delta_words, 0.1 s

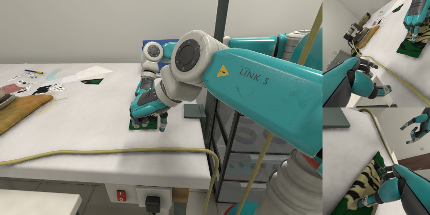R -50 269 431, -14 99 2, -9 0 -100, 44, tips 10 -4 82, 11 70 81, 4 29 49, -6 27 43, -14 26 39. L -30 195 255, -4 99 16, 96 8 -26, 27, tips 10 -6 82, 10 -56 83, 4 -29 49, -6 -27 44, -14 -25 39. Camera 1058, -2 52 85, 100 3 0

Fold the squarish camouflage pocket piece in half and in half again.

R down 2 away 2 tipaway 0 open 4t501495499i500496501m500500500r499500500l500500499 L right 0 tipaway 0t500500500i500500500m500500500r500500500l500500500
